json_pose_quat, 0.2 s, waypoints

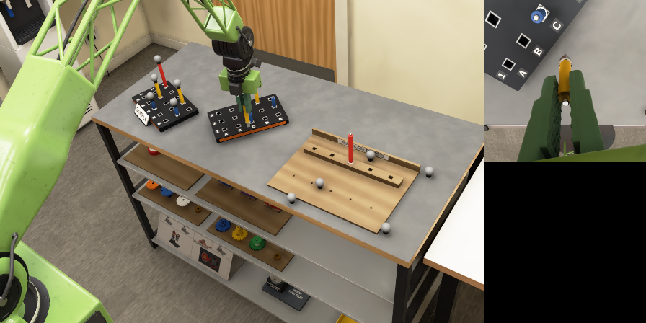R 907 147 107, 0 0 -100, 26 -97 0, 11. Base. Camera 32 -697 1034, 51 53 -68, 61 -78 -15
{"arm": {"position": [0.907, 0.147, 0.107], "rotation": [0.001, 0.992, 0.129, -0.002], "gripper": 0.011}, "base": [0.000, 0.000, 0.000]}

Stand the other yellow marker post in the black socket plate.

{"arm": {"position": [0.924, 0.197, 0.104], "rotation": [0.001, 0.985, 0.173, -0.002], "gripper": 0.001}}
